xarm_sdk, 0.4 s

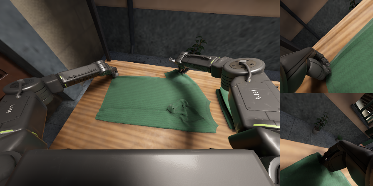R 683 -323 835, 2 -2 -100, 68 -73 3, 0, tips 14 39 102, 19 48 105, 4 46 104, -10 43 102, -23 45 91. L 633 187 832, 4 0 -100, -99 14 -4, 0, tips 14 -36 102, 18 -50 105, 4 -49 104, -10 -45 102, -23 -47 92. Base. Head 0 56. Camera 125 0 1362, 56 0 -83, 0 -100 0
right.set_servo_cartesian([683.1, -322.6, 834.9, 178.1, -0.1, 43.2])
right.set_gripper_position(0)
right.move_thumb(13.9, 38.6, 101.6)
right.move_index(18.5, 47.9, 105.1)
right.move_middle(3.6, 46.0, 104.1)
right.move_ring(-10.4, 43.0, 102.3)
right.move_little(-23.3, 44.8, 91.3)
left.set_servo_cartesian([632.9, 187.0, 832.4, -177.6, 0.2, -97.8])
left.set_gripper_position(3)
left.move_thumb(14.0, -36.3, 101.6)
left.move_index(17.5, -49.9, 104.7)
left.move_middle(3.6, -48.6, 104.2)
left.move_ring(-10.3, -45.4, 102.2)
left.move_little(-23.4, -47.0, 92.0)
base.move(0.0, 0.0, 0.0)
head.move(-0.1, 56.0)

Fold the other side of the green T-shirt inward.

right.set_servo_cartesian([670.8, -319.2, 875.8, 178.2, -0.1, 48.9])
right.set_gripper_position(1)
right.move_thumb(14.8, 47.7, 97.5)
right.move_index(16.6, 38.8, 102.1)
right.move_middle(3.7, 43.7, 103.0)
right.move_ring(-10.4, 43.4, 102.2)
right.move_little(-23.3, 44.0, 91.3)
left.set_servo_cartesian([627.5, 187.7, 841.2, -177.6, -0.3, -97.8])
left.set_gripper_position(0)
left.move_thumb(14.3, -44.5, 98.2)
left.move_index(17.1, -41.1, 101.8)
left.move_middle(3.6, -44.6, 103.3)
left.move_little(-23.3, -47.7, 92.0)
